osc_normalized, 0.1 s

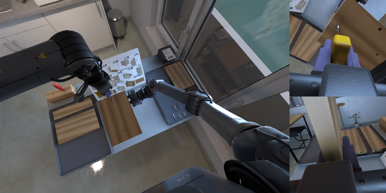R 466 39 207, 0 100 2, 100 0 0, 20. L 467 58 433, -2 0 -100, -90 -43 1, 26. Base. Camera 209 -21 960, 30 -13 -94, -40 -92 0

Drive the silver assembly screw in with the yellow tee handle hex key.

[0.000, 0.000, 0.000, 0.000, 0.000, 0.000, 0.99, 0.000, 0.000, 0.000, 0.001, 0.000, -0.047, 1.00, 0.000, 0.000, 0.000]
